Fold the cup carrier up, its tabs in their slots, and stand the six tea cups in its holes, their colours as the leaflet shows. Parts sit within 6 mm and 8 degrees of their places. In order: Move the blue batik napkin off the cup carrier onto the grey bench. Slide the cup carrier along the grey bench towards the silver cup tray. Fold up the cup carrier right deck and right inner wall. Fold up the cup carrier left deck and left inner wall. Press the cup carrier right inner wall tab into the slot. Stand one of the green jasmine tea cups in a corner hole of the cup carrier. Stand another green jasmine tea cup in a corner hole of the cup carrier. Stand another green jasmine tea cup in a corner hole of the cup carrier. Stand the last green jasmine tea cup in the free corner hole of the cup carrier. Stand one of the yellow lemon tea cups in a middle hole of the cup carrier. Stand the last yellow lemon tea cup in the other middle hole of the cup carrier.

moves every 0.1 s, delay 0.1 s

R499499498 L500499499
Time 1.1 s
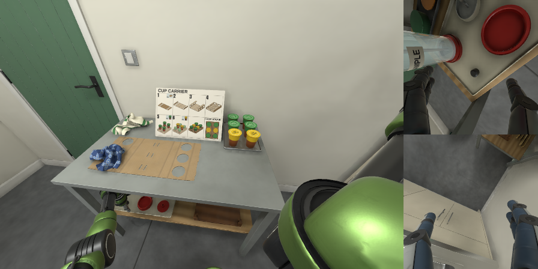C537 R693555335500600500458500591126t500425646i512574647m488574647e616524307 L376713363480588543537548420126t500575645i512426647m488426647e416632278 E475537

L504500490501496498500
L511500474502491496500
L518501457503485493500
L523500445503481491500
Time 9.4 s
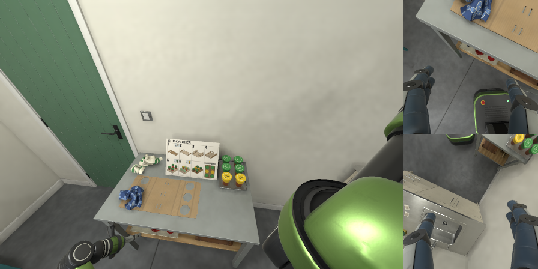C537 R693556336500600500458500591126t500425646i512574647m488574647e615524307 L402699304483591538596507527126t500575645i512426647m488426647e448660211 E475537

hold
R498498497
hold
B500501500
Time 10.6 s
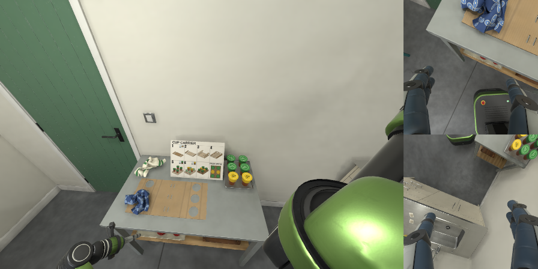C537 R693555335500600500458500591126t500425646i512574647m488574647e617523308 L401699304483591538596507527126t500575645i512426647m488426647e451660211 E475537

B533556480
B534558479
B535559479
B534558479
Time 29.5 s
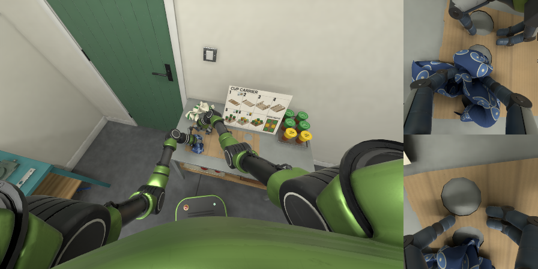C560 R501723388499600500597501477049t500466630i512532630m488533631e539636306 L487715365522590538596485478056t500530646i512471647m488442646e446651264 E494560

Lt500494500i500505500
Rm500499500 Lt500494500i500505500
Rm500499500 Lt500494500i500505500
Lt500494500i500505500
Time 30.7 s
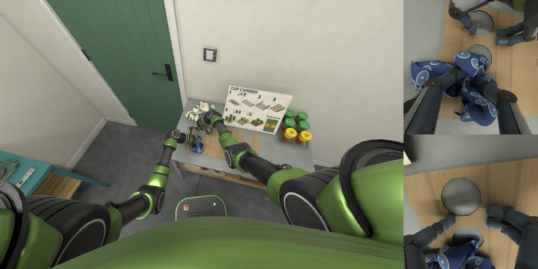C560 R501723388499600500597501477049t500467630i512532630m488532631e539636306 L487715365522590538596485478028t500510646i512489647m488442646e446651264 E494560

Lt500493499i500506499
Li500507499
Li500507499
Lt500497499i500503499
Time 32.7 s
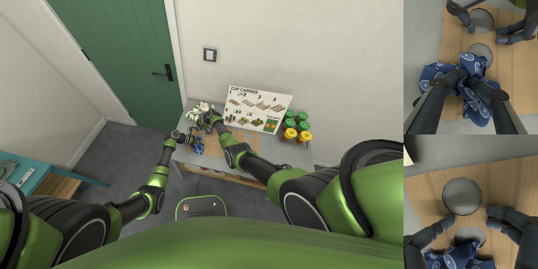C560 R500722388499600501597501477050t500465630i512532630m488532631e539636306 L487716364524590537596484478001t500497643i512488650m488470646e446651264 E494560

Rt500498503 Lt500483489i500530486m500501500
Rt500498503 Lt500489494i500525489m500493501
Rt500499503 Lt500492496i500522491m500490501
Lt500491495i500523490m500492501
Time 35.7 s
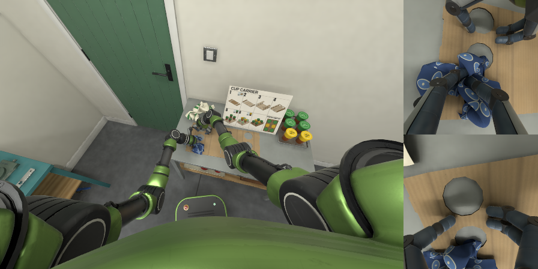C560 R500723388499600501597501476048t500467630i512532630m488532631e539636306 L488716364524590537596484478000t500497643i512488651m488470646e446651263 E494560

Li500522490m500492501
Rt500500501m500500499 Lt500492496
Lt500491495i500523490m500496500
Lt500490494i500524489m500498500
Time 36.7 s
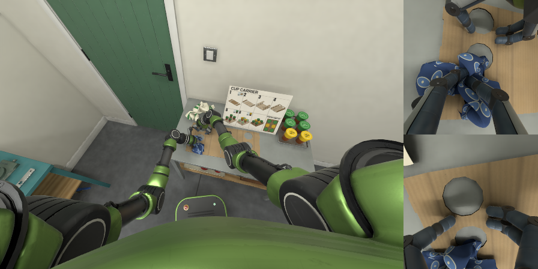C560 R500723388500600501597501476048t500467629i512532630m488532630e539636306 L488716364524590537596484478003t500497643i512488651m488466646e446651263 E494560

Rt500500503 Lt500485490i500528486m500503499
Lt500488493i500526488m500501500
Lt500492496i500522491m500496501
Li500522490
hold
Lt500489493i500525488m500499500
Lt500486492i500527487m500502500
Lt500485491i500528487m500503500
Rt500499502 Lt500491495i500523490m500497500
Lt500492495i500522490m500495500
hold
Lt500492496
hold
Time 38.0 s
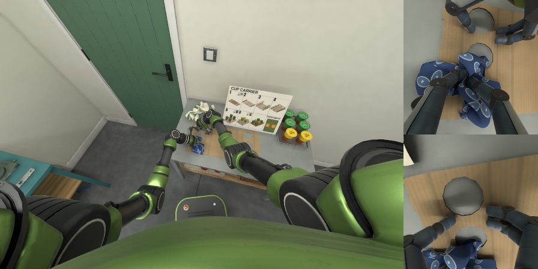C560 R500723388499600501597501476048t500467630i512532630m488532631e539636306 L488716364524590537596484478004t500497643i512488651m488465646e446651263 E494560

hold
hold
hold
Rt500498502
L500498500501500500500
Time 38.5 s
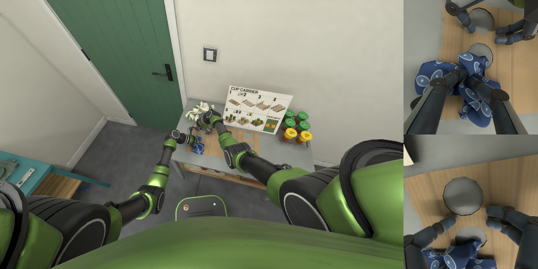C560 R500723388500600501597501476048t500467630i512532630m488532631e539636306 L488716364524590537596484478004t500497643i512488651m488465646e446651263 E494560

Rm500500499 L500496499502500500500
L501494499503499500500
L501493499504499500500
L501493499504499500500
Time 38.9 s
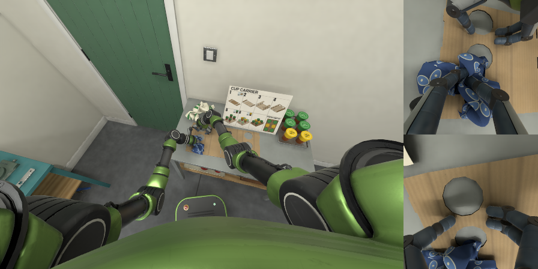C560 R500723388500600501597501476048t500467629i512532630m488532630e539636306 L488715364523589539596484478005t500497643i512488651m488463646e446651261 E494560

Rt500499503m500500501 L501493499504500500500
L501493499504499500500
L500493499504499500500
L500493499504499500500
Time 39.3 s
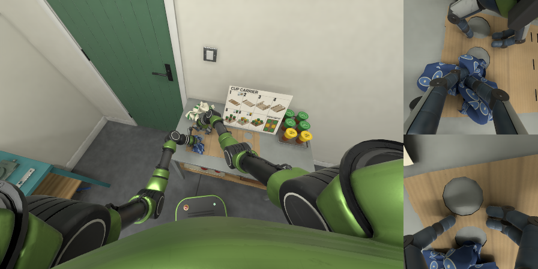C560 R500723388499600501597501476048t500467629i512532630m488532631e539636306 L488712364523587544597485478005t500497643i512488651m488463646e446652258 E494560

L500492499504499500500
L501493498503499501500
L501493498503499501500
L501493499504500500500
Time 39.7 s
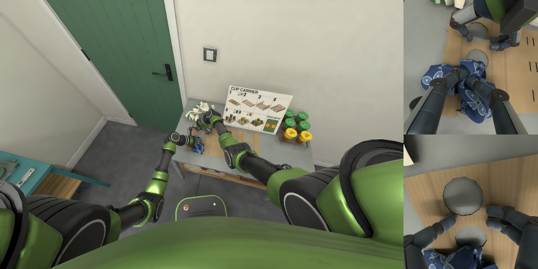C560 R500723388499600501597501476048t500467630i512532630m488532631e539636306 L488710363522585548597487479005t500497643i512488651m488463646e446652256 E494560

Rt500498503 L500492499504500500500
L500493499504499500500
L501493499504499500500
L502494498504499500500
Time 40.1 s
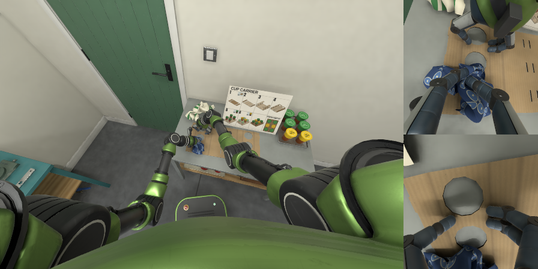C560 R500723388499600501597501476048t500467630i512532630m488532631e539636306 L488707363522583551597488479005t500497643i512488651m488463646e445653254 E494560

Rt500498502 L502493499504500500500
L501493499504500500500
L501493498504500500500
L502493498504500500500
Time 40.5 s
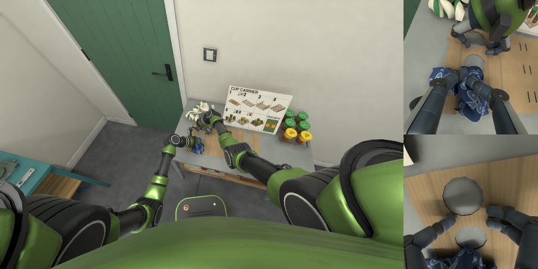C560 R500723388499600501597501476048t500467630i512532630m488532631e539636306 L488705363522581555597489479005t500497643i512488651m488463646e445653251 E494560

L502493498504500500500
L502493499504499500500
L502493499504499499500
L502493499504500499500
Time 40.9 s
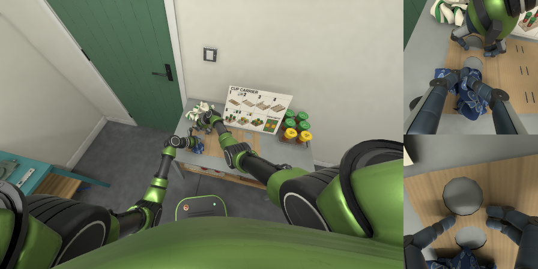C560 R500723388499600501597501476048t500467629i512532630m488532631e539636306 L489702362521578559597490479005t500498643i512488651m488463646e445653248 E494560

L501493498504500500500t500491495i500523490m500501500
Rm500501499 L501493498504500500500t500488493i500525488m500504500
L501492498504500500500t500485491i500527487m500506500
L501492499504500500500t500483489i500529485m500508499
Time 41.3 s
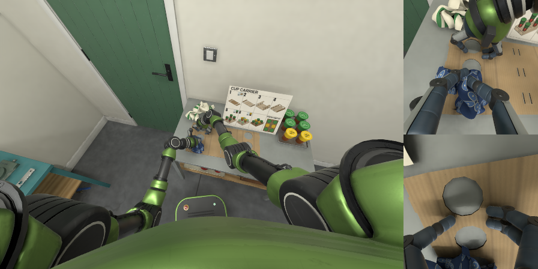C560 R500723388499600501597501476048t500467629i512532630m488532630e539636306 L490700362522575563597490478004t500497643i512489651m488464646e444653246 E494560

L502493499504500500500t500481487i500531484m500508499
Rm500500501 L502493499505500499500t500479485i500533482m500508498
L502492498505500499500m500505499
L501492498505500500500
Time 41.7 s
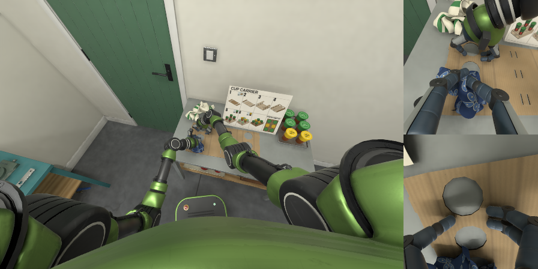C560 R500723388499600501597501476049t500467629i512532630m488533630e539636306 L490698362522572566597491478000t500497643i512489651m488472645e444653244 E494560

L501491498504499500500
L501491499504499500500
R500500500500500500500 L500500500500500500500t500480486
Rt500499503
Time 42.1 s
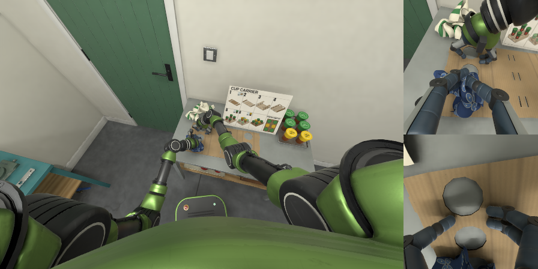C560 R500722388499600501597501476049t500467629i512532630m488532631e539636306 L491696361522569570597492478000t500497643i512489651m488474645e444653242 E494560

hold
hold
Rt500500501
R501502497
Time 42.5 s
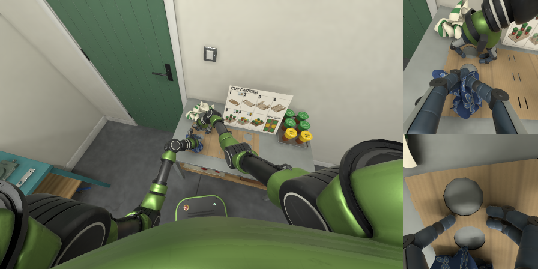C560 R500722388498600501597502477049t500466631i512532630m488532631e539636305 L490697361522569568597491478000t500497643i512489651m488474645e444653242 E494560

Rt500500499
hold
hold
Rt500501500
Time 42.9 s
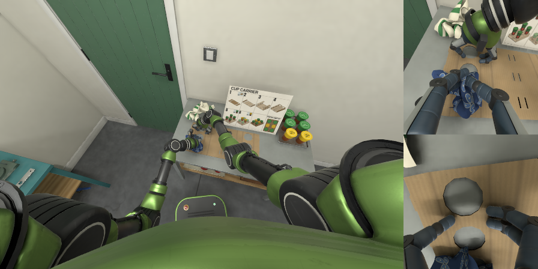C560 R500722388499600501597501476049t500466630i512532630m488532631e539636305 L491697361522570568597491478000t500497643i512489651m488474645e444653242 E494560

Rt500501500
hold
hold
R501501498t500502499
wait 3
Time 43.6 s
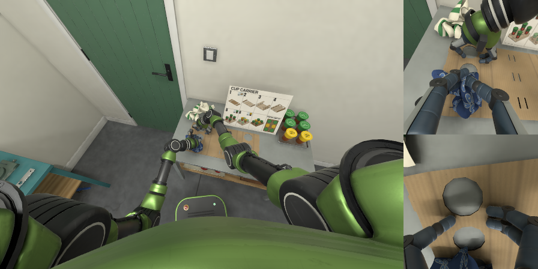C560 R500722388499600501597501476048t500467629i512532630m488532630e539636305 L491697361522570568597491478000t500497643i512489651m488474645e444653242 E494560

hold
hold
hold
Rt500500501
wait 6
Rt500499500
hold
hold
hold
hold
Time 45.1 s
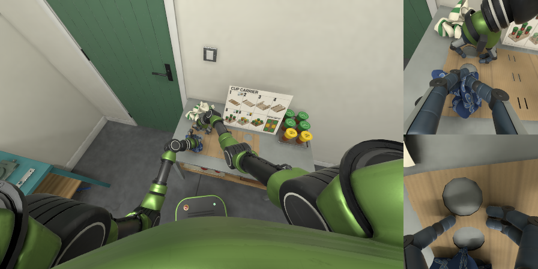C560 R500722388499600501597501476048t500467629i512532630m488532631e539636305 L491697361522570568597491478000t500497643i512489651m488474645e444653242 E494560

hold
hold
Rt500499501m500501500
hold
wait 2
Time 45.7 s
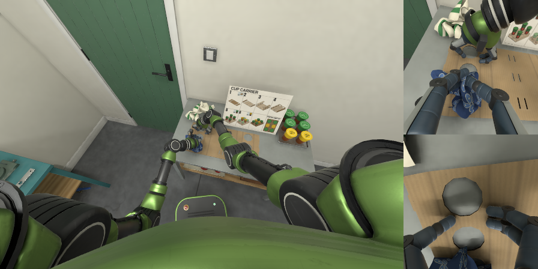C560 R500722388499600501597501476049t500467630i512532630m488532631e539636305 L491697361522570568597491478000t500497643i512489651m488474645e444653242 E494560

hold
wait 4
R502491496499500498500t500490512i500508511m500508511 L498502499506500501500
R503483494499500496500t500480518i500513515m500512515 L496504499512500503500
R503478490499500495500t500480516i500512512m500512512 L494506498517501503500
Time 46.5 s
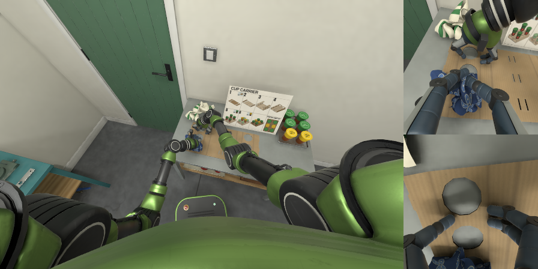C560 R500721387500600500597500476058t500462636i512537637m488537637e539636304 L490697361522567571597493477000t500497643i512489651m488474645e443653241 E494560

R502480487498500495500t500488509i500507506m500507506 L493505499519501502500
R501488483i500505503m500506503 L492506499520500499500
R499492482499500497500t500501499 L492505501521500497500
R499498480t500503497 L492505501521500496500
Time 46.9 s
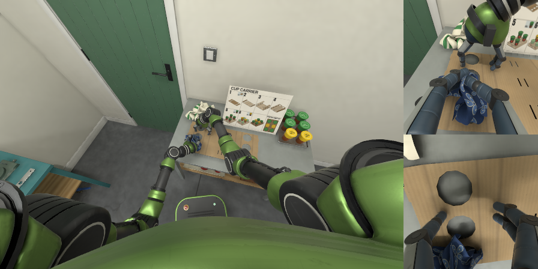C560 R501715383504600499597495476086t500446649i512549646m488549646e540640299 L488699361521550584597499476000t500497643i512489650m488474645e443653236 E494560

R499502481i500501500 L493504501520500496500
R500509486 L493503502519499496500
R500514491 L493503502517499496500t500484490i500529486m500496501
R500515495 L495502502513499497500t500490494i500524489m500491501
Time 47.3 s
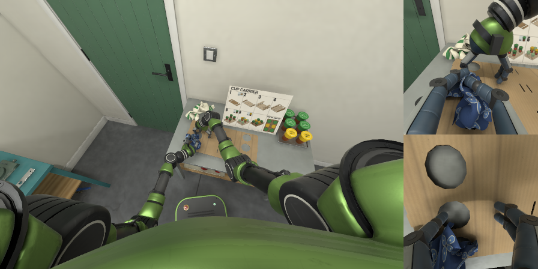C560 R501717378506600499597494477084t500449646i512550647m488550647e540643293 L485700363523526594597500476000t500497643i512489650m488473645e442653235 E494560

R500513498 L497500501509500498500t500492497i500522491m500489502
R500510499 L499499501505500499500t500492496
R502512499500501499500 L499499500503500499500
R502512498t500498500 L500497501m500499500
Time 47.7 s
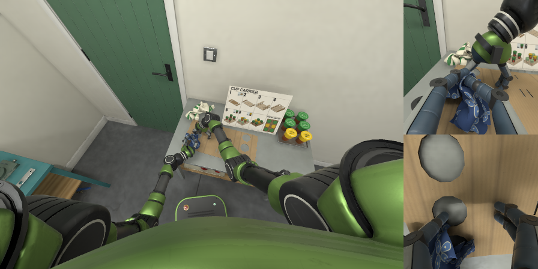C560 R500719378504600499597496477083t500451645i512550647m488550647e540643294 L484700363523518595597500476004t500497643i512488651m488463647e443653237 E494560

Rm500499500 L500494501501500500500
Rt500497501 L500492501
Rt500497501m500499500 L500492501
L500492501t500491495i500523490m500501500
